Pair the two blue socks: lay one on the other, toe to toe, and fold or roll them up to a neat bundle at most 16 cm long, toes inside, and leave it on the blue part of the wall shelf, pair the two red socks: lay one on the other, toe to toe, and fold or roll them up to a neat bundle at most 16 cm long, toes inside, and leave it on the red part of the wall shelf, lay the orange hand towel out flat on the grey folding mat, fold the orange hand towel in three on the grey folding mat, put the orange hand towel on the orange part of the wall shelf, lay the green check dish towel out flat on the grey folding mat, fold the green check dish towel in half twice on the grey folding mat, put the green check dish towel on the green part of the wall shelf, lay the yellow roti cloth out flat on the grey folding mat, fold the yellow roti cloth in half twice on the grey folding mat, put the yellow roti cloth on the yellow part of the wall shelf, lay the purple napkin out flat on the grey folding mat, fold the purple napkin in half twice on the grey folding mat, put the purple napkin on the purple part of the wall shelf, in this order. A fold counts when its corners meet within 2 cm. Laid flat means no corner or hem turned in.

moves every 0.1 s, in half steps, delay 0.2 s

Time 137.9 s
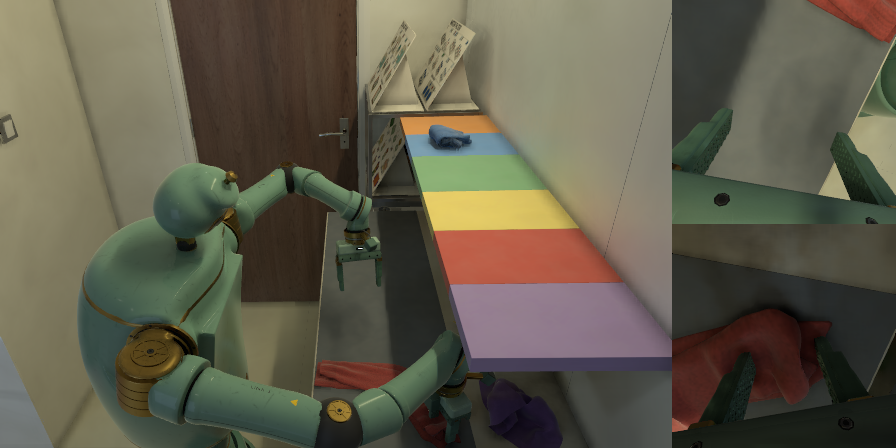C529 R549725435498600503536504407054e494664388 L510697525503597476401500484089e459644592

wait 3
R498502501
R498504501
R500506500
R500508500
hold
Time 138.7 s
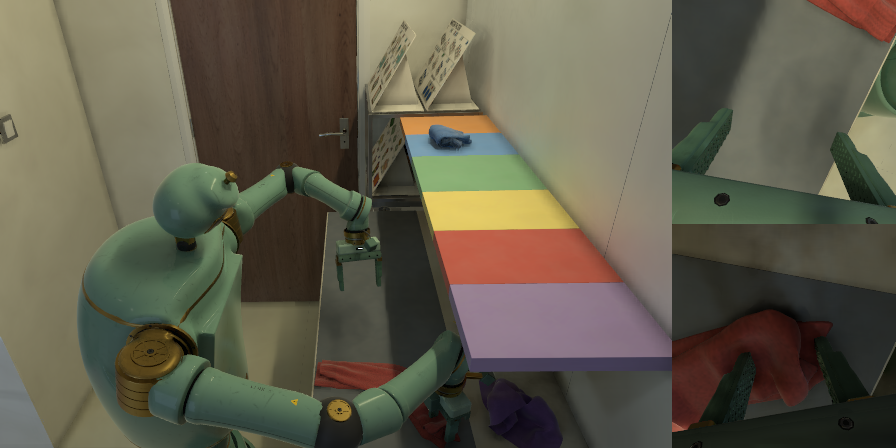C529 R549726436498600503536504407054e494664389 L510697525503597476401500484089e459644592

hold
R498508501500500500493
R497508502
R496506505501500502490
R496506505
R498508504498500501490
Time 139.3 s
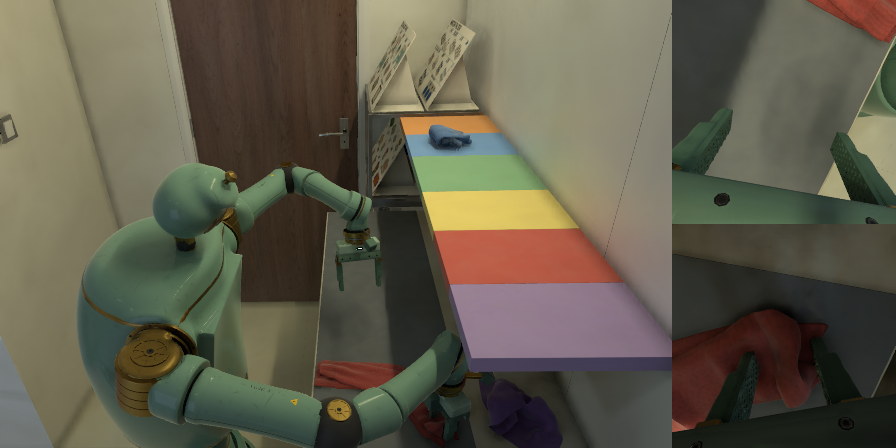C529 R549726436499600504536504407039e494664389 L510697525503597476401500484089e459644592

R496508505498500501490
R495506503500500500493
R496508505
R496508505500500500490
R496506505498500501492
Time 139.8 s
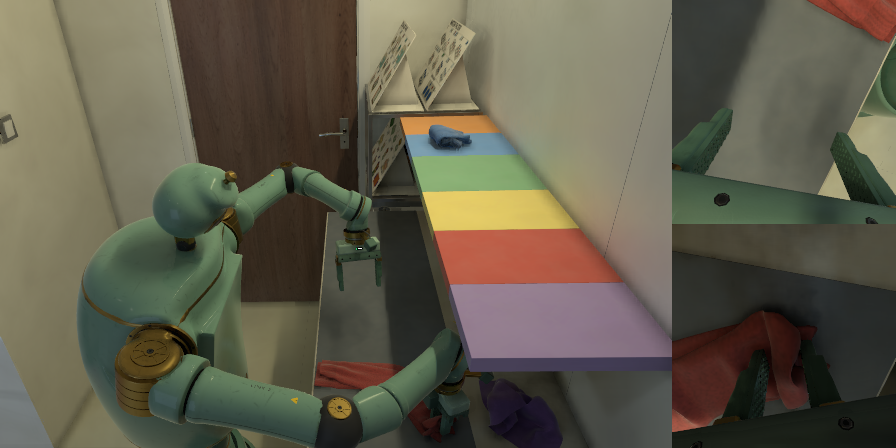C529 R549726438498600504536504407022e494664389 L510697525503597476401500484089e459644592

R497508502498500501491
R497508502
R497508502
R496508505
hold
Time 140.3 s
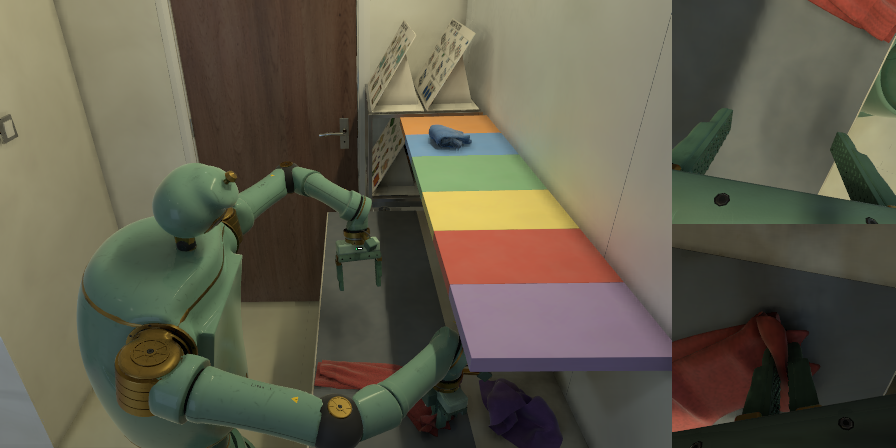C529 R548726439498600504536504407008e495664390 L510697525503597476401500484089e459644592

hold
R498506501500500500500
hold
hold
R496492501497498500500
R493476500495496496500
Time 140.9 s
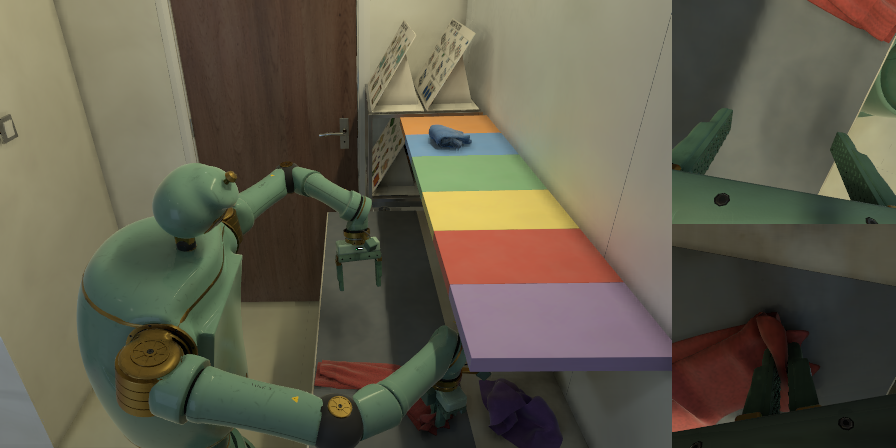C529 R548726440498600504536504407008e495664390 L510697525503597476401500484089e459644592

R494466502495494496495
R494464505495494496500
R491468509497492495500
R490472510497488495500
R487474512499486496500
